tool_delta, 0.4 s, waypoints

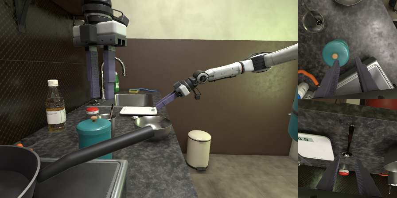R 54 199 783, -80 60 2, -3 -1 -100, 38. L -121 71 393, 0 100 0, 90 0 -43, 38. Camera 281, 0 20 98, 100 -2 0

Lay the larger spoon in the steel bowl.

R528501538499496498500 L500500500
